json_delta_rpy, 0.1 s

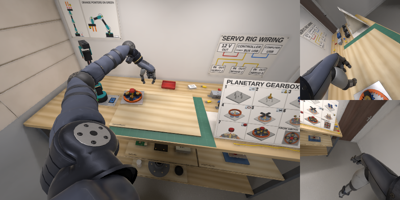R 389 -434 268, 0 0 -100, 100 0 0, 96, tips 15 -12 123, 21 106 124, 4 106 125, -13 107 122, -28 104 102. L 492 578 156, 0 -1 -100, -75 66 0, 23, tips 15 -20 125, 15 -73 126, 6 -44 74, -10 -41 66, -21 -39 59. Base. Head 52 40. Camera 103 67 547, 47 60 -64, 79 -62 0

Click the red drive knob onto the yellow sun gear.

{"done": true}
